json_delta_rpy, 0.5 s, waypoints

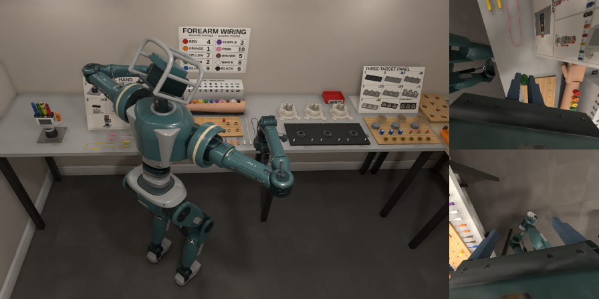R 290 -343 1022, 0 0 -100, -71 -70 0, 110. L 271 298 1018, 0 0 -100, 93 36 0, 15. Base. Camera -708 -774 2120, 60 38 -71, 59 -81 6

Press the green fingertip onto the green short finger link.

{"right": {"position": {"x": 0.2, "y": -0.1, "z": 0.0}}, "left": {"position": {"x": -64.3, "y": 172.6, "z": 54.3}, "rotation": {"roll": 0.1, "pitch": 0.3, "yaw": 17.9}, "grip": 0.00}, "base": {"forward": 0.0, "left": -0.1, "turn_left": 0.0}}
